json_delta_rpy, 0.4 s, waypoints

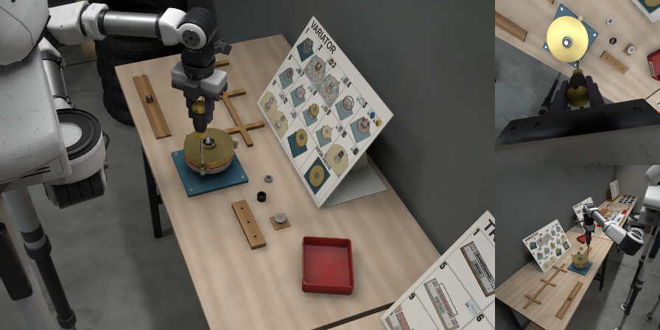R 536 155 1085, 0 0 -100, 71 -70 0, 31. Base. Camera 248 -831 1982, 26 64 -72, 93 -36 3

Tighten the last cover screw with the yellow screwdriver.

{"arm": {"position": {"x": 1.6, "y": -1.4, "z": -3.1}, "rotation": {"roll": -0.1, "pitch": 0.0, "yaw": -55.3}, "grip": 0.00}}
